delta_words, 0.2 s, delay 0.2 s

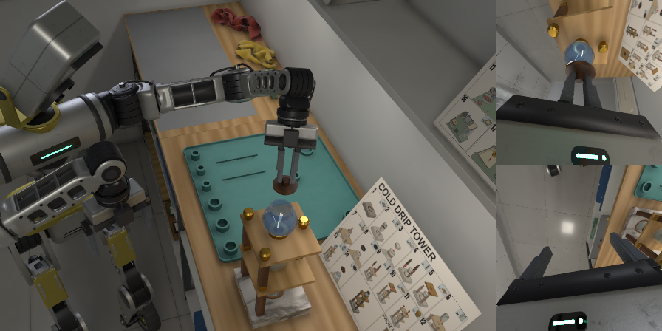R -230 844 658, 0 100 0, 77 0 63, 110. L 113 795 791, -5 87 -49, 99 0 -10, 17. Base. Camera 1205, 3 69 72, 100 -4 0

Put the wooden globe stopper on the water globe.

R right 0 L left 7 down 18 near 36 cw 6 close 6 B500500500
